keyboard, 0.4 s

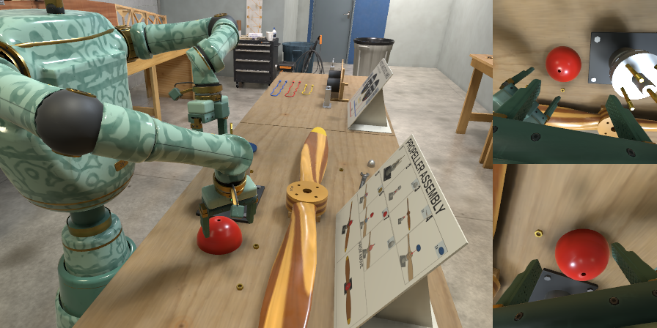R -41 488 669, -5 97 23, -90 5 -42, 100. L -83 345 790, 5 99 -13, 46 10 88, 93. Base. Camera 1433, 0 44 90, 100 0 0

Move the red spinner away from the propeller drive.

R> a3 f7 s5 k1 e5 j2 L> a2 f99 s12 k1 e28 l5
